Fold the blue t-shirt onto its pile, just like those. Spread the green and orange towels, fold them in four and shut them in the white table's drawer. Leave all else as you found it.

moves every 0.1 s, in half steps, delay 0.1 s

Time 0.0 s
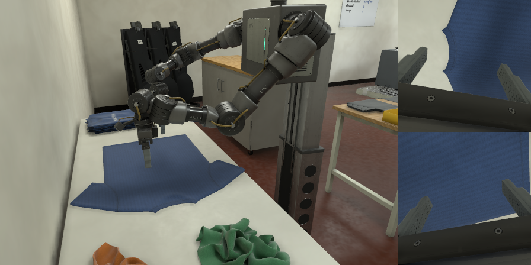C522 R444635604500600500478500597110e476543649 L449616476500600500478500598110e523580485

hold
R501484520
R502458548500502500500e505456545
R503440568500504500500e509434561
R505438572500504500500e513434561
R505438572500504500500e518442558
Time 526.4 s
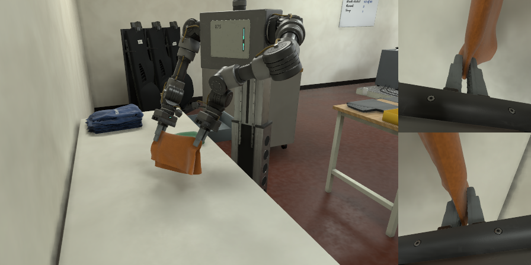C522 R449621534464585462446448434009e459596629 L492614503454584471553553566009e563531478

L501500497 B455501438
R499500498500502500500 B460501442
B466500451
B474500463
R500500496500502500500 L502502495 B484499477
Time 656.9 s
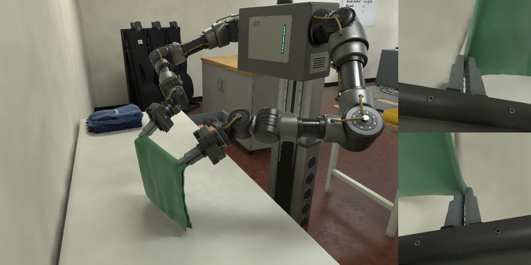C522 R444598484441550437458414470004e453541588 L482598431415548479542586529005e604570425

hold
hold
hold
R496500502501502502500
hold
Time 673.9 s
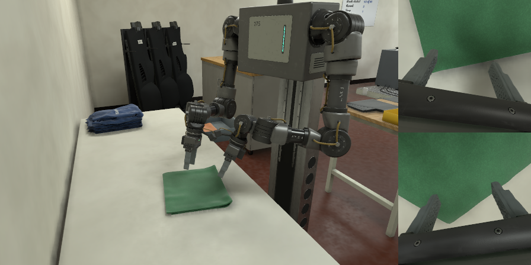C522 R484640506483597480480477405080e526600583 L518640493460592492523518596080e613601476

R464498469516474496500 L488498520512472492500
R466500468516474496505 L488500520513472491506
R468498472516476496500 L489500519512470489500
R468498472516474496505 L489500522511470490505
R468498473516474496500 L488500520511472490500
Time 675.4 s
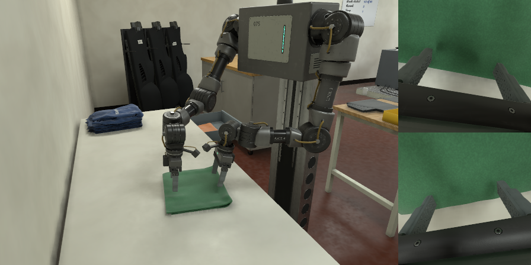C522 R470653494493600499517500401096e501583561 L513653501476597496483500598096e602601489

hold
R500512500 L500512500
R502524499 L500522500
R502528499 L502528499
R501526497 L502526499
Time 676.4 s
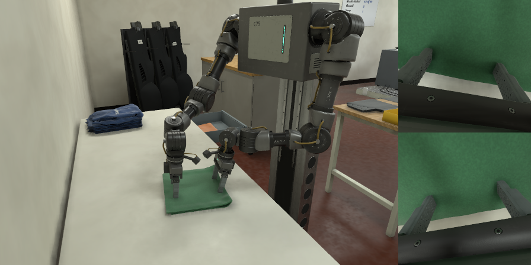C522 R470660494493600499517500401096e499582560 L513660501476597496483500598096e602601486

R499510498 L500510500
hold
hold
R500508500500500500490 L500508500500500500490
R500508500500500500490 L500508500500500500490
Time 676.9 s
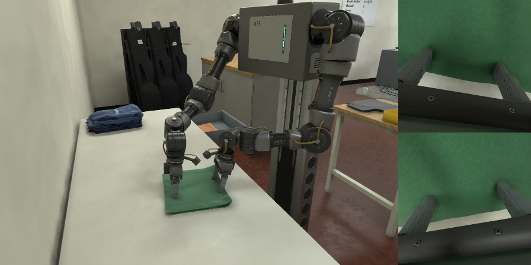C522 R470661493493600499517500401096e499581560 L513661501476597496482500598096e601601486

hold
R499506503502500499503 L500506500501500497503
R499508503502500499495 L500506500501500497495
R500508500500500500490
hold
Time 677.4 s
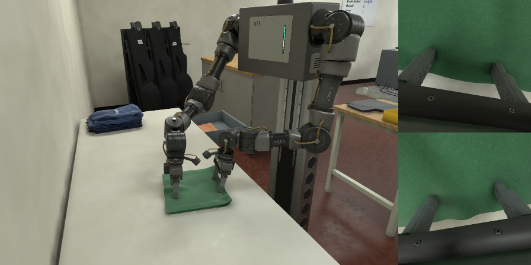C522 R470661493493600499517500402088e499581559 L513661502476597496482500598089e601601486

R499508503500500500503
R499508503502500499495 L502508499500500500492
hold
hold
hold
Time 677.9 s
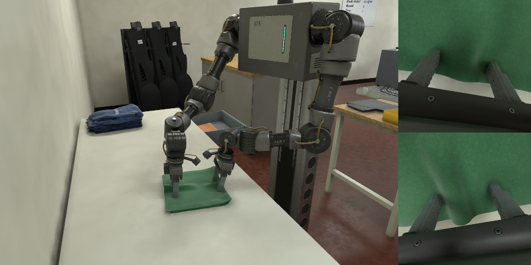C522 R470661493493600499517500402075e499581559 L513661502476597496482500598074e601601486

R499506503500500500493 L502506499499500498494
hold
R499508503500500500493 L501508497500500500492
hold
L502506499502500499503
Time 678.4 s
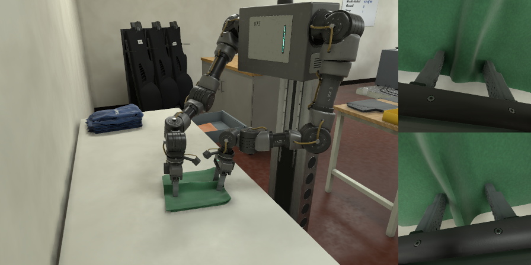C522 R470661493493600498517499402062e499581559 L513661501476597496482500598061e601601486

hold
hold
hold
R499508503502500499493 L500508500499500498490
L500508500499500498490
L502506499499500498490
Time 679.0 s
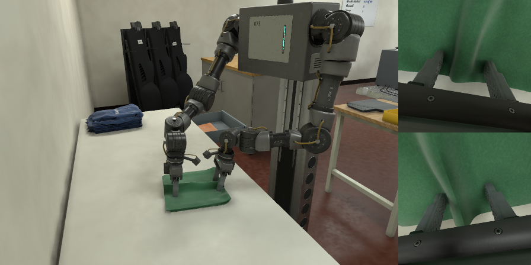C522 R470661493493600498517500402062e499581559 L513661502476597496482500598064e601601486

hold
L502508499500502500503
hold
R501506502500500500493 L502506499502500499490
L500508500501500497490
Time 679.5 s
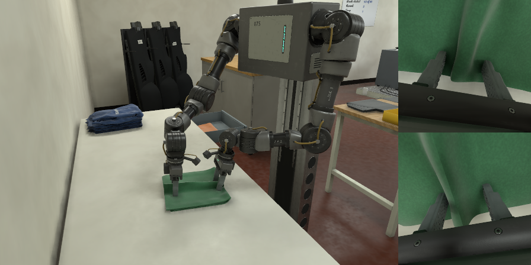C522 R470661493493600499517500402055e499581559 L513661502476597496483500599057e602601486

R499508503 L500508500
L502506499499500498503
R499508503502500499493 L502506499500500500496
hold
hold
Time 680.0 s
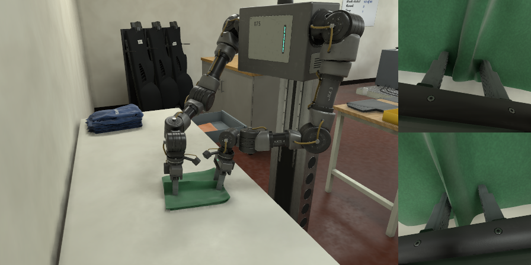C522 R470661493493600498517500402042e499581559 L513661502476597496483500598045e601601486

hold
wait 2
R499508503500500500494 L500508500499500498491
hold
hold
L502508499502500499503
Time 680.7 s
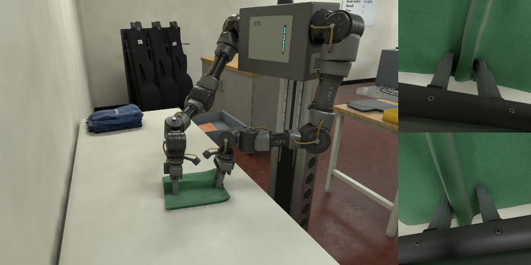C522 R470661493493600498518499402036e499581559 L513661502476597495483500598035e601601486

R499508503502500499493 L502508499502500499495
hold
L502508499499500498490
hold
L502508499499500498503
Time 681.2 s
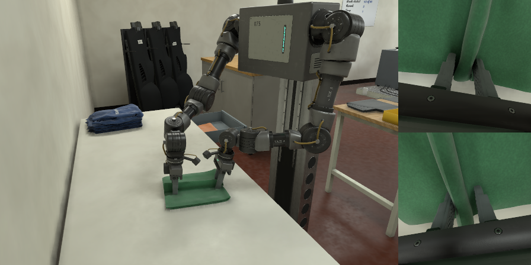C522 R470661493493600499518500402030e499581559 L513661502476597496482500598029e601601486

hold
R501506502500500500493 L501508497500500500495
L501508497502500499490
R499508503 L502506499502500499490
hold
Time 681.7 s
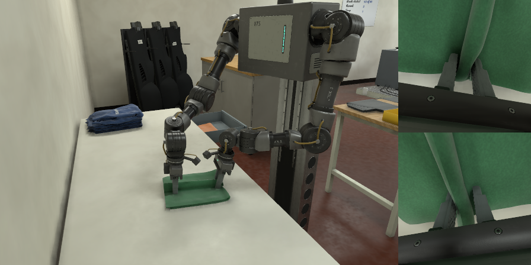C522 R470661493493600498518499402024e499581560 L513661501476597496482499598023e601601486

R499508503502500499492 L502508499499500498494
hold
R499508503
hold
R499508503500500500490 L502508499500500500490
R499508503500500500490 L502508499500500500490
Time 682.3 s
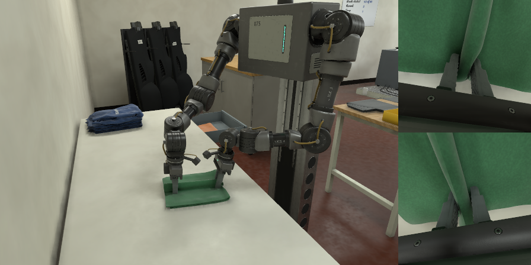C522 R470661493493600498518500402020e499581559 L513661501476597496482500598020e601601486

L502508499
hold
R499508503502502499492 L502508499501500497492
hold
R498510501500500500493 L502510499501500497493
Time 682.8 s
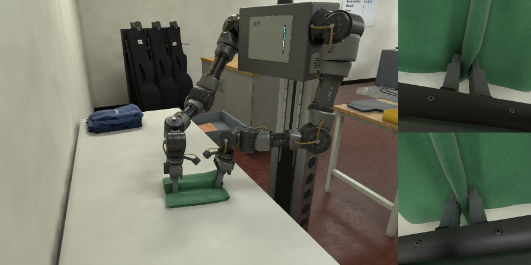C522 R470661493493600498517499402013e499581560 L513660501475597496483500598014e601601486

R498510501501500502493 L504508498499500498493
R498508501503500501494 L504508498499500498494
L504510498501500497494
L502510499501500497494
hold
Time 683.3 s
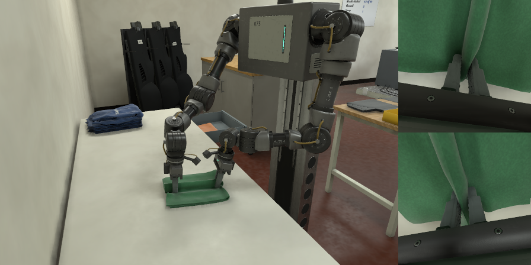C522 R470661493493600499518500402012e499581559 L513660501475597496483500599013e601601486

hold
hold
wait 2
Re493496499
Re487490496
R498500501499502498500 L504500498
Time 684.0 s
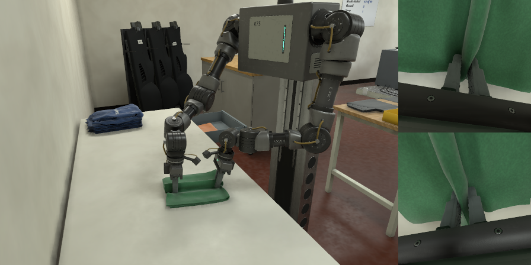C522 R470661493493600499517500402012e498581559 L513660501476597496483500599013e601601486

R499484503 L503486496499502498500
R499472503497504499500 L504474494497504499500
R497462504 L504466494496504497500
R497460504497504499500 L504462494496504497500
R496460502497506499500 L502460495497504499500
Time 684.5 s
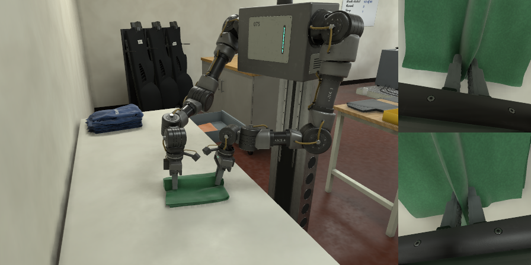C522 R470656494493600497516498401011e498582561 L513656500476597495485502599011e602601486

R496462502496506500500 L500462496496504500500
R496462500 L498462496495504498500
R496464500498504501500 L500462496496504497500
R496462500497506499500 L500464496497504499500
R496462502497506499500 L500464496497504499500
